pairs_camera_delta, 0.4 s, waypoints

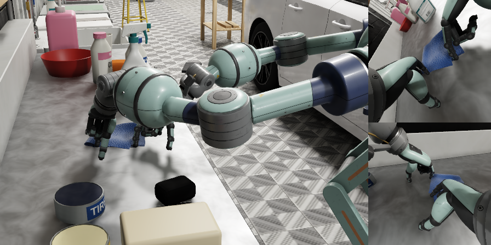R -84 57 1213, -12 97 -19, -95 -6 31, 54, tips 15 0 124, 16 94 125, 7 44 74, -10 40 66. L -219 66 1182, -23 95 22, 30 29 -91, 53, tips 15 0 124, 16 -92 125, 6 -44 74, -10 -40 66. Camera 1419, -1 -93 -37

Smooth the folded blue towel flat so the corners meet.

R: position x=+0 y=+3 z=+2 rotation rx=+0.3 ry=+0.1 rz=-1.1 grip=-1 thumb thumb_x=-1 thumb_y=+0 thumb_z=+0 index index_x=-3 index_y=-1 index_z=+0 middle middle_x=+0 middle_y=-1 middle_z=-1 ring ring_x=+0 ring_y=+0 ring_z=+0 | L: position x=-8 y=+3 z=+1 rotation rx=-0.5 ry=+0.0 rz=-0.1 grip=+1 thumb thumb_x=+0 thumb_y=-1 thumb_z=+0 index index_x=+0 index_y=-1 index_z=-1 ring ring_x=+0 ring_y=+0 ring_z=+0
